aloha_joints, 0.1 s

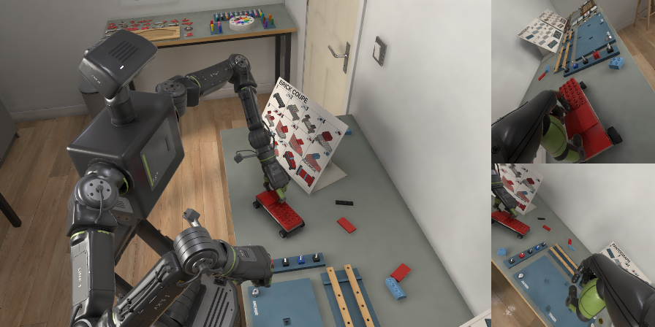R joints 53 59 -22 114 85 -92 2, 441 -270 325, 0 0 -100, 77 64 0, 0, tips 17 37 106, 18 57 108, 6 43 74, -10 40 66, -22 39 60. L joints 78 69 -114 123 41 -30 37, 381 209 62, 1 -2 -100, -75 66 -2, 31, tips 16 -15 108, 16 -77 108, 7 -45 63, -10 -42 57, -22 -41 52. Torso joints 465. Base. Camera 585 -675 1061, -24 70 -68, 96 28 -5
[1.366, 1.212, -1.983, 2.155, 0.722, -0.523, 0.645, 0.32, 0.016, -0.015, 0.108, 0.016, -0.077, 0.108, 0.007, -0.045, 0.063, -0.010, -0.042, 0.057, -0.022, -0.041, 0.052, 0.929, 1.030, -0.378, 1.986, 1.477, -1.610, 0.031, 0.00, 0.017, 0.037, 0.106, 0.018, 0.057, 0.108, 0.006, 0.043, 0.074, -0.010, 0.040, 0.066, -0.022, 0.039, 0.060, 0.465, 0.000, 0.000, 0.000]

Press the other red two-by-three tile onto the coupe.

[1.375, 1.216, -1.982, 2.163, 0.733, -0.529, 0.638, 0.31, 0.016, -0.016, 0.107, 0.016, -0.077, 0.108, 0.007, -0.044, 0.070, -0.010, -0.041, 0.062, -0.022, -0.040, 0.056, 0.929, 1.030, -0.378, 1.986, 1.477, -1.610, 0.031, 0.00, 0.018, 0.036, 0.107, 0.018, 0.057, 0.108, 0.006, 0.043, 0.075, -0.010, 0.040, 0.066, -0.021, 0.039, 0.059, 0.465, 0.000, 0.000, 0.000]
